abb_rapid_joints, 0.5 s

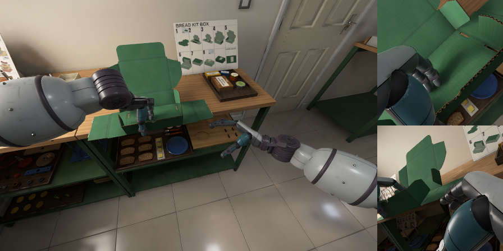R joints 18 63 -12 117 153 -22 -37, 573 -231 833, 6 94 -35, 96 5 29, 119, tips 21 -12 152, 30 128 154, 5 128 155. L joints 111 44 -86 118 53 -75 63, 690 59 877, -8 2 -100, -96 25 8, 76, tips 21 -10 153, 30 -107 155, 5 -105 155. Torso joints 372. Base. Camera 230 -19 1322, 67 -16 -73, -23 -97 0
T_ROB_R: MoveAbsJ [18.0,63.5,-11.6,116.6,152.8,-22.2,-37.3], vmax, fine, tool0;
T_ROB_R: g_MoveTo 119.0;
T_ROB_R: Set_thumb [20.9,-11.9,152.4];
T_ROB_R: Set_index [30.2,127.7,154.1];
T_ROB_R: Set_middle [5.5,128.4,154.8];
T_ROB_L: MoveAbsJ [110.6,44.1,-85.5,118.2,53.3,-74.8,62.9], vmax, fine, tool0;
T_ROB_L: g_MoveTo 75.6;
T_ROB_L: Set_thumb [21.2,-10.1,153.3];
T_ROB_L: Set_index [29.9,-106.9,154.8];
T_ROB_L: Set_middle [5.1,-105.3,154.6];
Set_torso [371.7];
Set_base [0.0,0.0,0.0];

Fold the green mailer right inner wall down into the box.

T_ROB_R: MoveAbsJ [23.5,53.0,-11.2,108.0,141.7,-30.4,-31.6], vmax, fine, tool0;
T_ROB_R: Set_thumb [21.8,-13.7,151.7];
T_ROB_R: Set_index [30.2,129.4,153.2];
T_ROB_R: Set_middle [5.5,130.1,154.0];
T_ROB_L: MoveAbsJ [110.5,43.6,-85.9,117.0,54.9,-75.5,62.1], vmax, fine, tool0;
T_ROB_L: g_MoveTo 74.9;
T_ROB_L: Set_thumb [21.4,-10.5,153.7];
T_ROB_L: Set_index [28.8,-104.9,154.8];
T_ROB_L: Set_middle [7.1,-106.3,155.6];
Set_torso [370.0];
Set_base [-0.2,0.0,0.0];
